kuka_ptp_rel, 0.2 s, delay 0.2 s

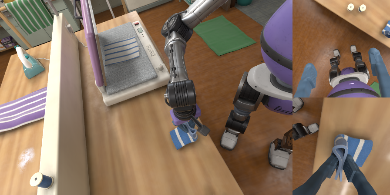R joints 22 47 -29 100 56 -97 -17, 432 -352 73, -5 5 -100, 71 -70 -8, 5. L joints 89 -6 -61 64 75 -115 66, 511 -53 392, 0 0 -100, 0 -100 0, 100. Torso joints 310. Camera 700 -249 657, -45 -42 -79, -46 87 -20

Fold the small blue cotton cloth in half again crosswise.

R: PTP_REL {A1 3.87, A2 -2.01, A3 0.03, A4 -9.19, A5 4.57, A6 -2.28, A7 -6.57}
R: GRIP(0.0)
L: PTP_REL {A1 -0.03, A2 0.11, A3 0.06, A4 0.39, A5 0.06, A6 -0.10, A7 0.24}
